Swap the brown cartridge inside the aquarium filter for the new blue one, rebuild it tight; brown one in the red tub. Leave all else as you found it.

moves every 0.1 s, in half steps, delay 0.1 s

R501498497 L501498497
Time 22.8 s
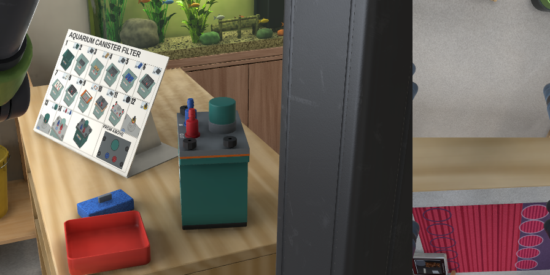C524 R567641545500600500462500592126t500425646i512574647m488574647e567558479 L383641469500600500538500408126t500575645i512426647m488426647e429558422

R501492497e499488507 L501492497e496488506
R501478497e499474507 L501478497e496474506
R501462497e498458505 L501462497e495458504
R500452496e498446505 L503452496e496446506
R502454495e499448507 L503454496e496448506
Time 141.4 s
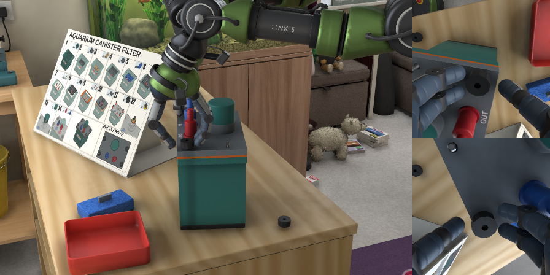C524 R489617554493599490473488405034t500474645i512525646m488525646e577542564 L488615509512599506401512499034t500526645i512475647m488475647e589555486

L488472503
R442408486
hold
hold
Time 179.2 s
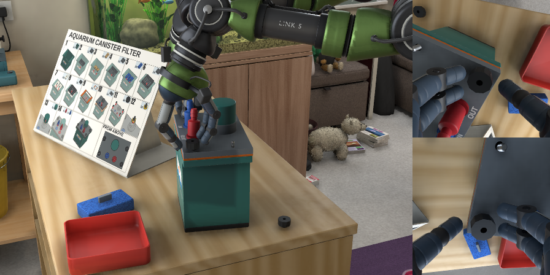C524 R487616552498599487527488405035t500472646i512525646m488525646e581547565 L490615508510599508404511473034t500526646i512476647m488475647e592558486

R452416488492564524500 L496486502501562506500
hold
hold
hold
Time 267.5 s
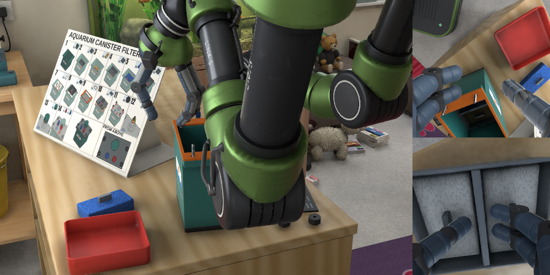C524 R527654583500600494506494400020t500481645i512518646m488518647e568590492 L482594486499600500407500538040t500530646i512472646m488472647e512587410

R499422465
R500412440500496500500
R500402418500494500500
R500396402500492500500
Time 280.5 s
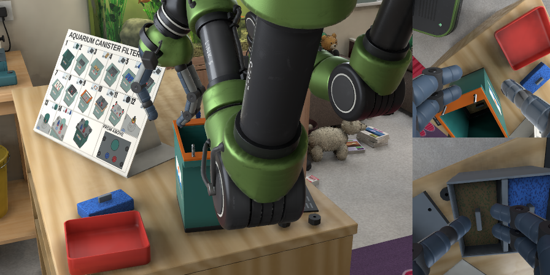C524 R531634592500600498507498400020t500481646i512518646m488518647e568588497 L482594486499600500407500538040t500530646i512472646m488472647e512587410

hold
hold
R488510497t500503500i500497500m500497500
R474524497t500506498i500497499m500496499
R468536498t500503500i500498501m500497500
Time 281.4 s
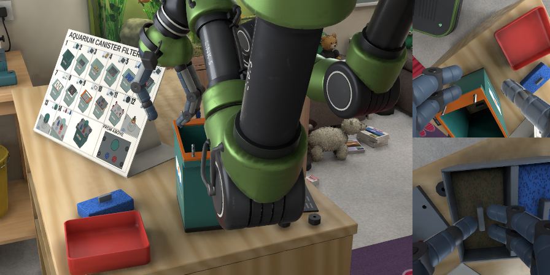C524 R526641592500600498507498400002t500492643i512511645m488510645e566587498 L482594486500600500407500538040t500530646i512472646m488472647e512587410

Rt500491503
Rt500496502
hold
hold
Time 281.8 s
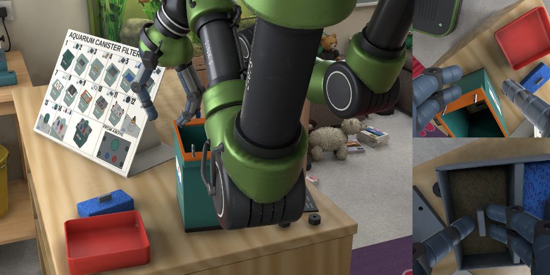C524 R526643592500600498507498400013t500484645i512514646m488515646e566587498 L482594486499600500407500538040t500530646i512472646m488472647e513587410

Rt500505500i500496500m500495500
hold
Rt500505500i500496500
Rt500505500i500496500m500495500
Rt500501500i500495500m500499500
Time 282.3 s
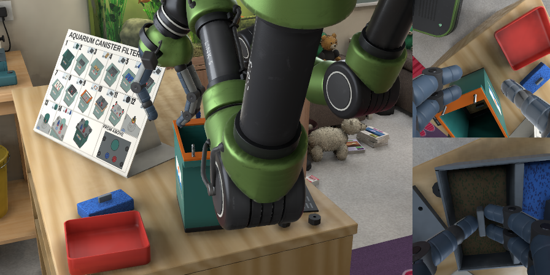C524 R526643592500600498507498400004t500489646i512511647m488510647e566587498 L482594486499600500407500538040t500530646i512472646m488472647e512587410

Rt500504498i500498499m500497499
Rt500512494i500491496m500491496
Rt500521489i500486493m500485493
Rt500522488i500483492m500482492
Ri500483492m500482492
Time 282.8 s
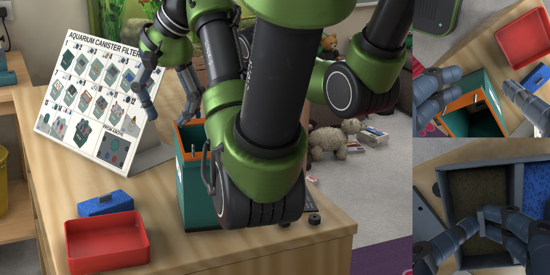C524 R526643592500600498507498400002t500491645i512510646m488510646e566587498 L482594486499600500407500538040t500530646i512472646m488472647e512587410

R501484497 L501498493
R499460498m500482491 L498498487
R499434498 L498500481
R499414498 L495500476
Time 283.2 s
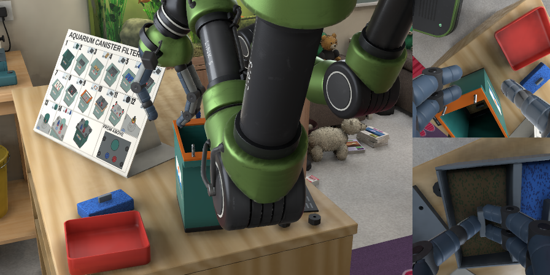C524 R526641592500600498507498400001t500491644i512509646m488509646e566587498 L482594485499600500407500538040t500530646i512472646m488472647e513588409

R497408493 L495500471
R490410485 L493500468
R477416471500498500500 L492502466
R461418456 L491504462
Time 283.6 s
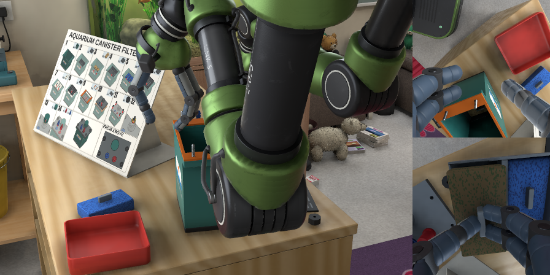C524 R525627591499600498507499400001t500491644i512510646m488509646e565587498 L481594481500600500407500538040t500530646i512472646m488472647e513589406

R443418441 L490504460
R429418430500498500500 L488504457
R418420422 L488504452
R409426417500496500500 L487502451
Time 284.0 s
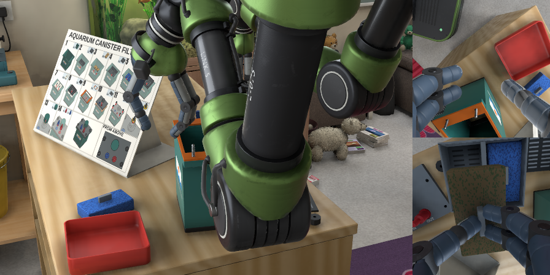C524 R516614583499600499508499400001t500492644i512510646m488509646e561587497 L479595476500600500407500538040t500530646i512472646m488472647e513590401

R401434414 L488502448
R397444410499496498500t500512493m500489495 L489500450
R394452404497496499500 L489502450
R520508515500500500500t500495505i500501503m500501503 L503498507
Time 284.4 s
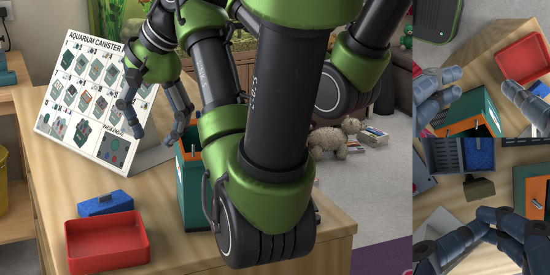C524 R500604570500600499510499401000t500499640i512503644m488503644e554585495 L477595468500600500407500538040t500530646i512472646m488472647e513592395

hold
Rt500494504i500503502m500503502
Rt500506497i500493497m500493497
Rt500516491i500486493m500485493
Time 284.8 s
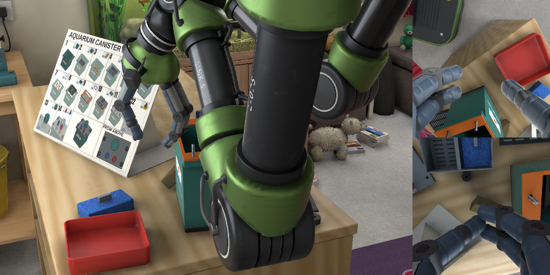C524 R504606573500600499510499401000t500495645i512505647m488505647e557586496 L478595470499600500407500538040t500530646i512472646m488472647e513591397

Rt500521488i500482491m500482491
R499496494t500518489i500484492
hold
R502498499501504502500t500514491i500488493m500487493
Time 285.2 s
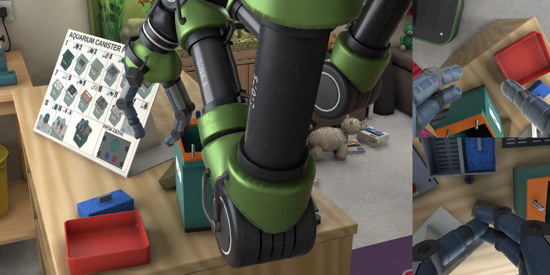C524 R504606573500600499510499401000t500499643i512502645m488502645e557586496 L478595470500600500407500538040t500530646i512472646m488472647e513591397

R504500505504518505500t500496500i500505500m500505500
R506502508511534508500t500468504i500530503m500530503
R506506513516554515500t500453503i500545502m500544502
R507508514519570522500t500457502i500541501m500542501
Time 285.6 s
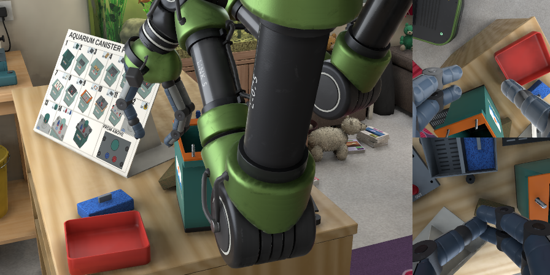C524 R505607575497600502499502400013t500485645i512515647m488515647e557587495 L478595470499600500407500538040t500530646i512472646m488472647e513591397

R509508518520584528500
R509510522518594533500
R509510524516598539500m500504499
R508514525515600544500
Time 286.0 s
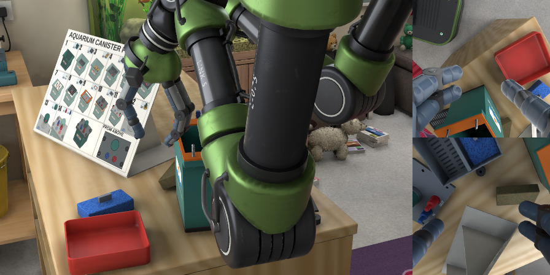C524 R506608578486598516454508411080t500451645i512548647m488548647e558587493 L478595470500600500407500538040t500530646i512472646m488472647e513591397

R508514525512600548500
R508512525506600550500
R505512524504598554500
R505512524499596558500
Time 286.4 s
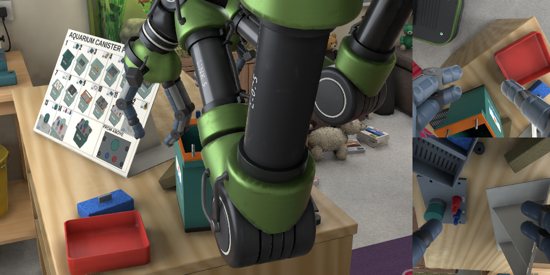C524 R506611583474591533414494449081t500450645i512548647m488549647e558587493 L478595470500600500407500538040t500530646i512472646m488472647e513591397

R504514522496594560500
R502514523490592562500
R499514521486590562500
R496512520482588564500
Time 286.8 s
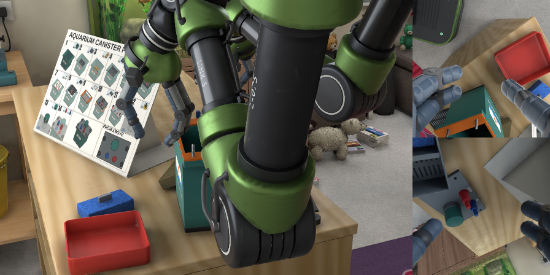C524 R506613587466582546407463497081t500450645i512548647m488549647e559587496 L478595470500600500407500538040t500530646i512472646m488472647e513591397

R494512516478588564500
R494510514473588564500
R491508509468586562500
R489506505463586558500
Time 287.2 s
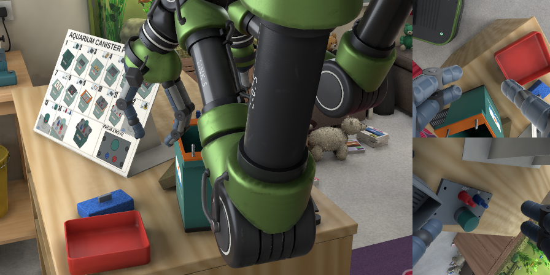C524 R505615590463575555435437543081t500450645i512548647m488549647e560586498 L478595470500600500407500538040t500530646i512472646m488472647e513591397

R487504500458586556500
R483500497455588550500
R482498491451590546500
R480494485448590540500
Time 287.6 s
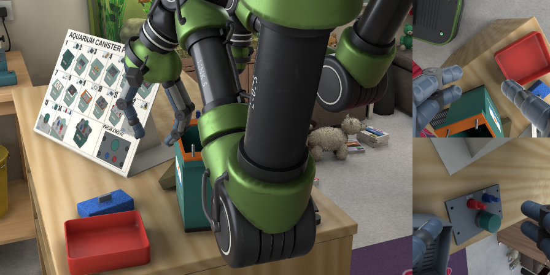C524 R503616591467576555484438577081t500450645i512548647m488549647e561585502 L478595470499600500407500538040t500530646i512472646m488472647e513591397

R479492479448592534500
R479488475448592530500
R479486470449594522500
R480484467448596516500
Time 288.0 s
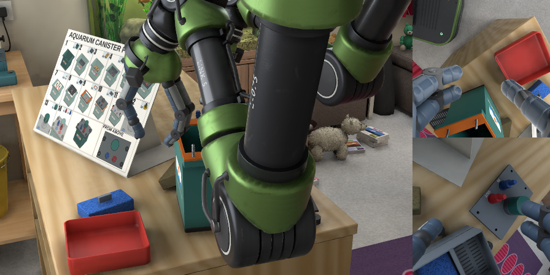C524 R499615588477586547537463585081t500450645i512548647m488549647e560583505 L478595470499600500407500538040t500530646i512472646m488472647e513591397

R478482464452600510500
R477480462453602503500
R478480459456602497500
R478480459461602492500
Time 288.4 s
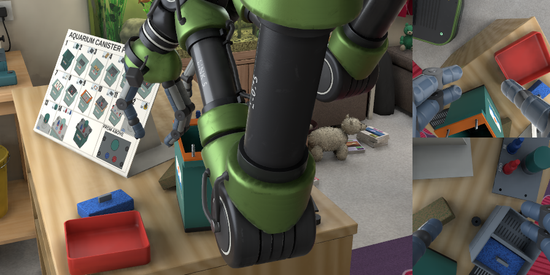C524 R496613583494595530579486560081t500450645i512548647m488549647e557582506 L478595470499600500407500538040t500530646i512472646m488472647e513591397

R478480459467598487500
R477480462472594483500
R481480465478584482500
R483480470482576480500
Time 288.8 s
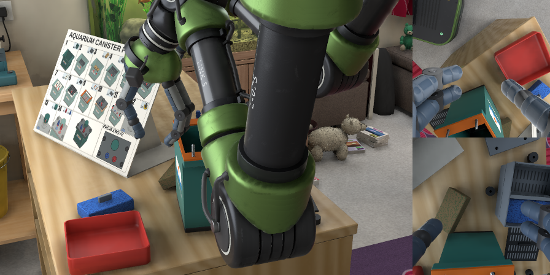C524 R493611577512599509598487513081t500450645i512548647m488549647e551579507 L478595470499600500407500538040t500530646i512472646m488472647e513591397

R487482473488564479500
R489484477490554480500
R492486479494542483500
R497490484496532487500
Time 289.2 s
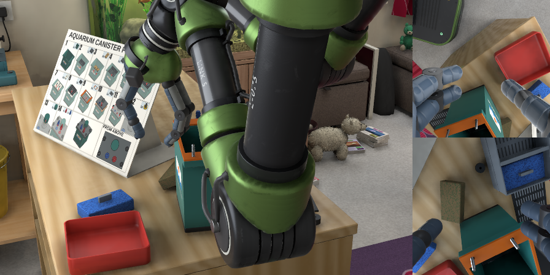C524 R491608573524597495595476480081t500450645i512548647m488549647e547577508 L478595470499600500407500538040t500530646i512472646m488472647e513591397

R498492487498520492500
hold
hold
R501498497
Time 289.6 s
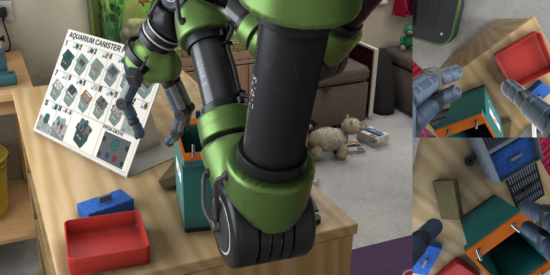C524 R491607571527596491591471470081t500450645i512548647m488549647e545576508 L478595470499600500407500538040t500530646i512472646m488472647e513591397

hold
hold
R502510499
R505528502
R509552505
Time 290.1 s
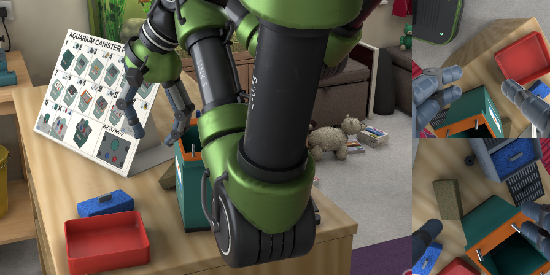C524 R491609572528596491591471470081t500450645i512548647m488549647e545576508 L478595470500600500407500538040t500530646i512472646m488472647e513591397

R511570508
R511586510
R510596511
R505600506
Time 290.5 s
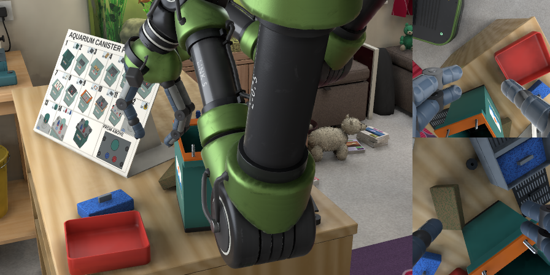C524 R493621574528596491591471470081t500450645i512548647m488549647e547578507 L478595470499600500407500538040t500530646i512472646m488472647e513591397

R496602502
R488600497
R477598493
R470590488
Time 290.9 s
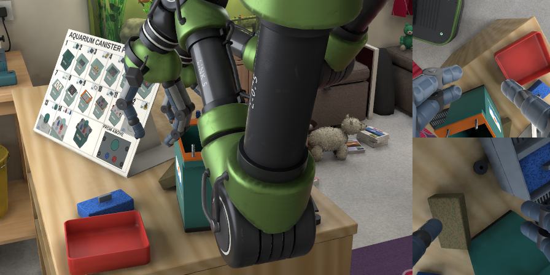C524 R491638574528596491591470470081t500450645i512548647m488549647e547578507 L478595470499600500407500538040t500530646i512472646m488472647e513591397

R464582482
R463570478
R466560476
R472552478
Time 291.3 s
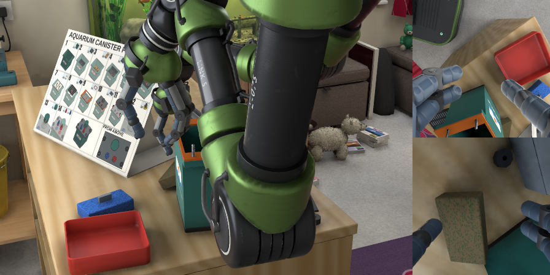C524 R485650572528596491591470470081t500450645i512548647m488549647e543575508 L478595470499600500407500538040t500530646i512472646m488472647e513591397

R481544483
R487536486
R494530492
R497520495
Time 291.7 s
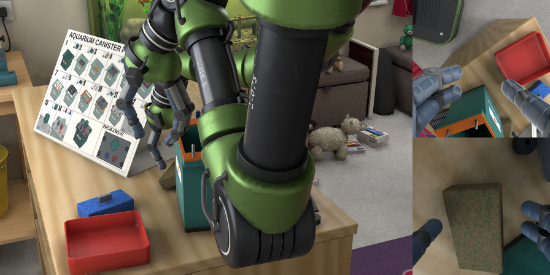C524 R483657569528596491591471470081t500450645i512548647m488549647e541573509 L478595470499600500407500538040t500530646i512472646m488472647e513591397

hold
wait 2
Rt500502500i500499500m500498500
Rt500505500i500495500m500495500
hold
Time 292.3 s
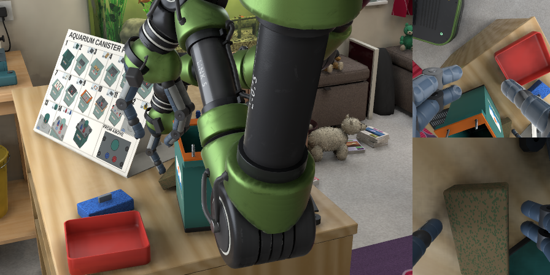C524 R482659569528596491591471470080t500451645i512548647m488548647e540573509 L478595470500600500407500538040t500530646i512472646m488472647e513591397

Rt500505500i500495500m500495500
Rt500505500i500495500m500495500
Rt500505500i500495500m500495500
Rt500505500i500495500m500495500
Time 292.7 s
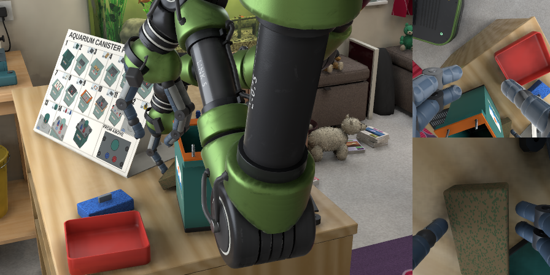C524 R482659569528596491591471470066t500458645i512541647m488542647e540573509 L478595470500600500407500538040t500530646i512472646m488472647e513591397

Rt500505500i500495500m500495500
Rt500505500i500495500m500495500
Rt500505500i500495500m500495500
Rt500501500i500495500m500495500
Rt500505499
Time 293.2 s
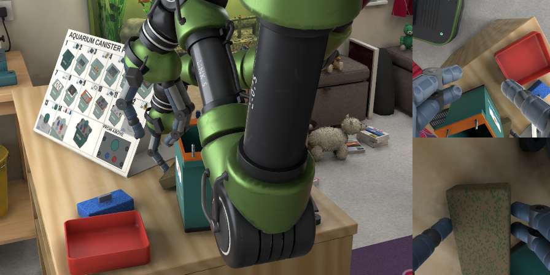C524 R482659569528596491591471470057t500463646i512537647m488536647e540573509 L478595470500600500407500538040t500530646i512472646m488472647e513591397

Rt500514497i500490498m500490498
Rt500523495i500485497m500485497
Rt500523494i500483496m500483496
Rt500523494i500482496m500482496
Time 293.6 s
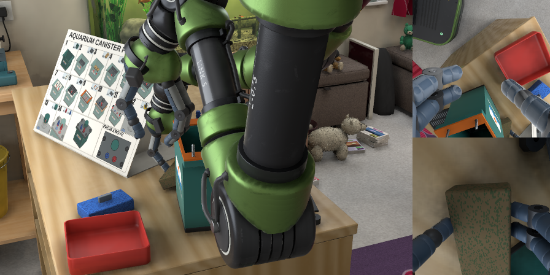C524 R482659569528596491591471470053t500465645i512536647m488536647e540573509 L478595470500600500407500538040t500530646i512472646m488472647e513591397

Ri500481496
Rm500481496
hold
R502488499
R504476500
R509462505
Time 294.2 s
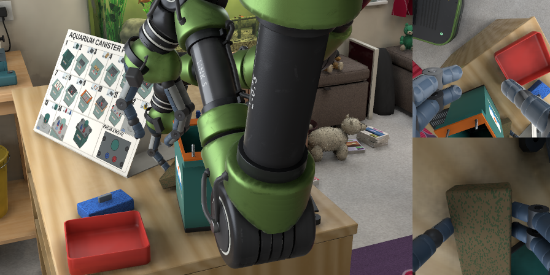C524 R483658570528596491591471470053t500465645i512536647m488536647e541573509 L478595470500600500407500538040t500530646i512472646m488472647e513591397

R515452508
R516452510
R518458509
R512470506
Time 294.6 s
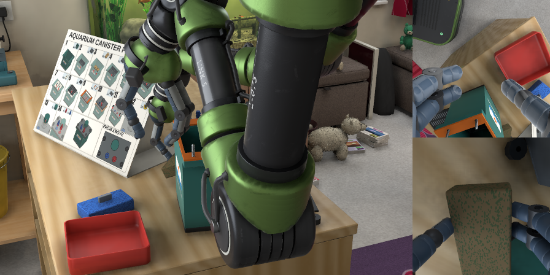C524 R485651571527596491591471470053t500465645i512536647m488536647e543575508 L478595470500600500407500538040t500530646i512472646m488472647e513591397

R508482503
hold
hold
hold
R487494491502502504500
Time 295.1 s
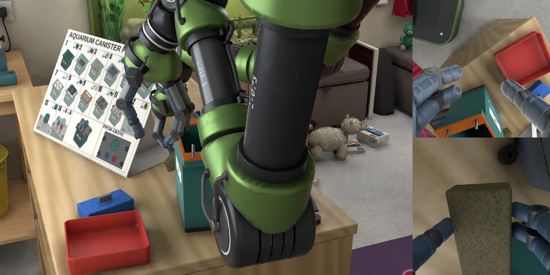C524 R486649572528596491591471470053t500465645i512536647m488536647e544576508 L478595470500600500407500538040t500530646i512472646m488472647e513591397

R474492484503504507500
R458490473507504510500
R449490469508506512500
R446490466509506514500
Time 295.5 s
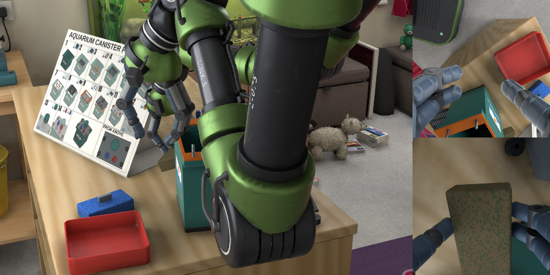C524 R480648569523597493591476467053t500465645i512536647m488536647e543577505 L478595470499600500407500538040t500530646i512472646m488472647e513591397

R443486465509506514500
R442486463507504514500
R442486463507504514500
R443488461506504513500
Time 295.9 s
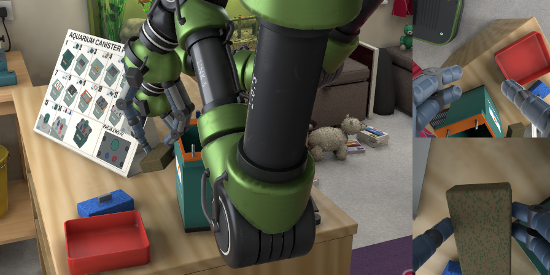C524 R471646564516599497592484464053t500465645i512536647m488536647e542578502 L478595470500600500407500538040t500530646i512472646m488472647e513591397

R445486460506504513500
R445484460507502510500
R446482457507500510500
R436476446505496511500
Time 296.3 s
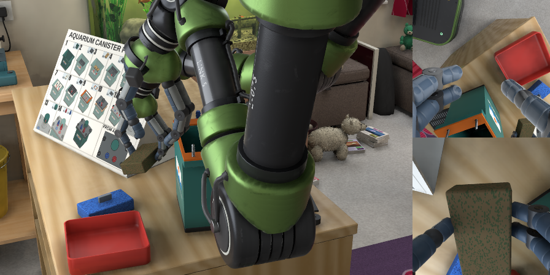C524 R462644558510600500592491462053t500465645i512536647m488536647e540579498 L478595470500600500407500538040t500530646i512472646m488472647e513591397

R429468432504490509500
R429462417504482505500
R436460404502474499500
R453462398499466494500
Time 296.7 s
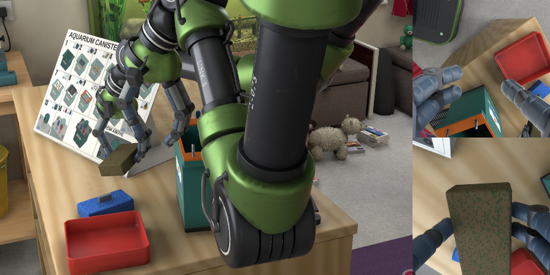C524 R451639547507600503595495469053t500465645i512536647m488536647e537579494 L478595470500600500407500538040t500530646i512472646m488472647e513591397

R470468397496462487500
R487476400494458483500
R500484402492458479500
R509492407491458478500
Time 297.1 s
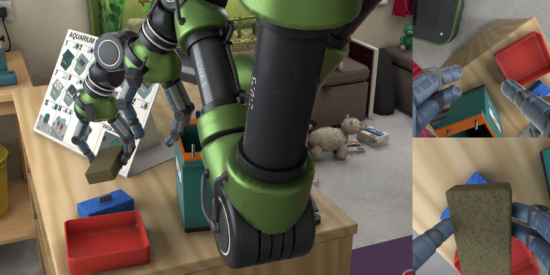C524 R447635531514599503599486490053t500465645i512536647m488536647e534578489 L478595470500600500407500538040t500530646i512472646m488472647e513591397

R515500406491460478500t500521495
R515512406492462479500
R513522407496466482500
R511528417498472486500
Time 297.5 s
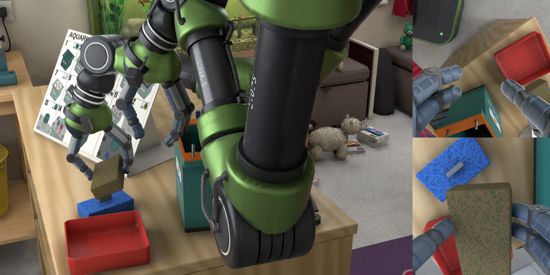C524 R449637517525597504596475512053t500465645i512536647m488536647e533579485 L478595470500600500407500538040t500530646i512472646m488472647e513591397

R506530426499478489500
R504528440500484491500
R502524453499488494500
R500516469
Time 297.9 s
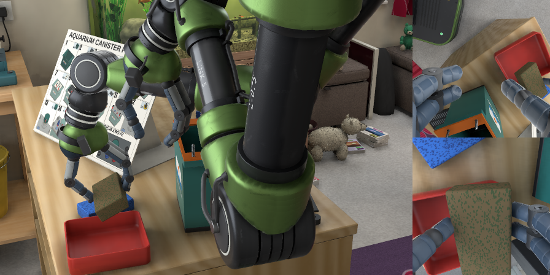C524 R450641506530595507593470522053t500465645i512536647m488536647e532579481 L478595470500600500407500538040t500530646i512472646m488472647e513591397

hold
hold
hold
hold
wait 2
